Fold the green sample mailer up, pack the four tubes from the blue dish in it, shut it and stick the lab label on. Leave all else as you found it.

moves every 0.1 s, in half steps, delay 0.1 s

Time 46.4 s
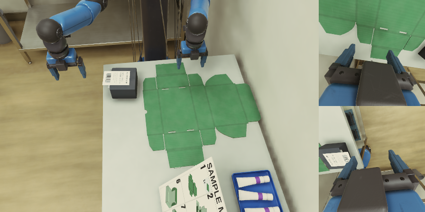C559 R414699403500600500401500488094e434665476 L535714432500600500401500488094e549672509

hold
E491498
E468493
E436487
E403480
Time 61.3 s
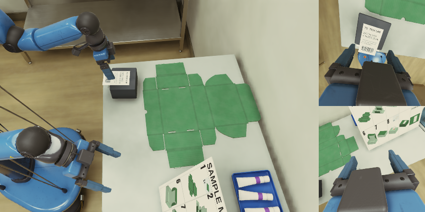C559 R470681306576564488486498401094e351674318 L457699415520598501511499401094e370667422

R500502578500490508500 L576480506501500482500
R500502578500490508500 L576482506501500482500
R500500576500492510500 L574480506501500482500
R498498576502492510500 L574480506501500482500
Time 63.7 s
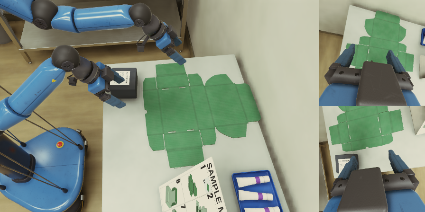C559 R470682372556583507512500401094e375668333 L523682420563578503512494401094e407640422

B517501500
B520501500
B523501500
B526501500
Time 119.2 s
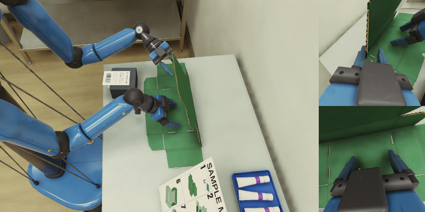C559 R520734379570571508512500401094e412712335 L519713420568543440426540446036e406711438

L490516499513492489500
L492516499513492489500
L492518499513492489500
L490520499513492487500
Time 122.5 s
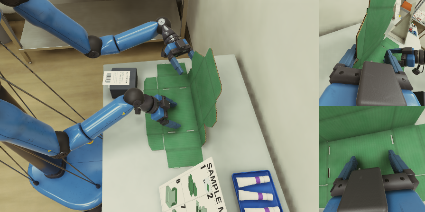C559 R520734379570571508512500401094e412712335 L534705418550527418419482445082e429700445

L516498500489498507500
hold
hold
hold
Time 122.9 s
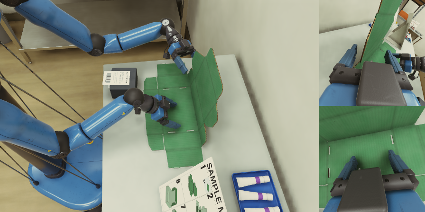C559 R520734379570571508512500401094e412712335 L537704418550523416421473445082e432698446

R498514500 L488496517
R496508500 L476492536
R494504499 L471490543
R492498499 L469488543
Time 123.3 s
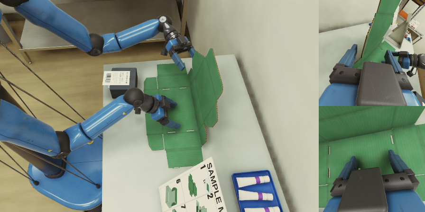C559 R520734379570571508512500401094e412712336 L533703424550523417421473445082e429700448

R492494499 L470486541
R496490500 L472488537
R498492500 L482494522
hold
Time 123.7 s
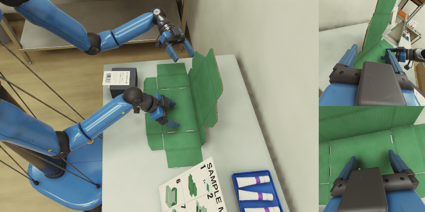C559 R519733379569572508512500401094e412712336 L528700432550523417421473445082e426701450

hold
hold
L500500500
hold
L498498500
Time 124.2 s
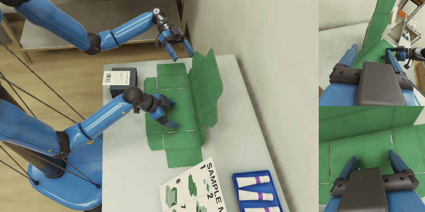C559 R519733379569572508512500401094e412712335 L528701432550523417421473445082e426701450

L498498500
L498498500
hold
hold
hold
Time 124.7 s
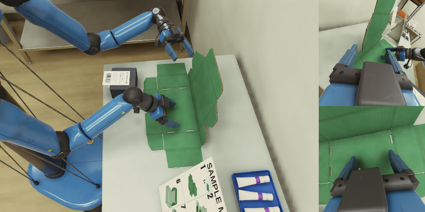C559 R519733379569572508512500401094e412712336 L527700432550523417421473445082e426701450

R500492500e500490500 L500492500e498492500
R500476500e500476500 L500478500e498476500
R500462500e500464500 L500462500e500464500
R498452500e502460500 L498450500e500460500
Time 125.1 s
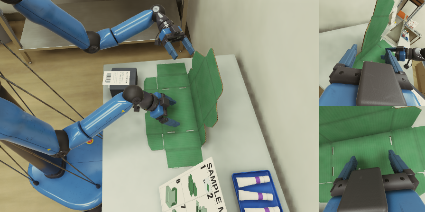C559 R519729379569572508512500401094e412709336 L528697432550523417421473445082e426699450

R498450500e502460500 L498448500e500460500
R500456500e502460500 L500456500e500460500
R500462500e500460500 L500462500e500460500
R500462500e500460500 L500464500e498460500
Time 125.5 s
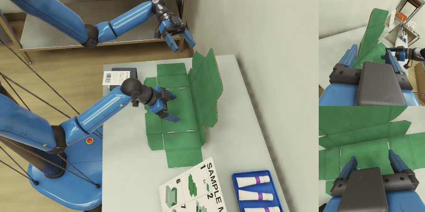C559 R519718379569572508512500401094e412698336 L527685432550523417421473445082e426688450

R500466500e498460498 L500466500e498462500
R500476500e496464498 L500476500e498466500
hold
hold
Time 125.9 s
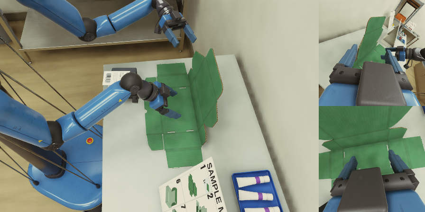C559 R519713379569572508512500401094e412691335 L527680432550523417421473445082e426681450

L500500500
hold
hold
R502502500498486502495 L487506491512504497503
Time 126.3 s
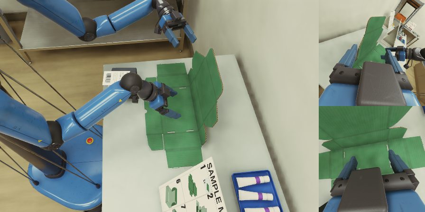C559 R519713379569572508512500401094e412691335 L527680432550523417421473445082e426681450

R504508502494474503491 L476516479525508493497
R504510502493470505500 L472520475529510489500
R504508502493468505494 L472520477531512489495
R504508502493468505500 L474518477531512491500
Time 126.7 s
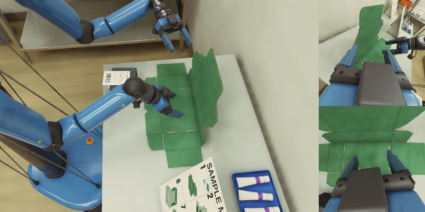C559 R520715379563575519533496406080e413691335 L522684427546537420416490447077e423683447

R504508502493470505496 L474518477529510491500
R504508502493470505500 L474518479529510491500
R502508502493470505495 L474516479529512491500
R502508502493470505500 L474518479529512491500
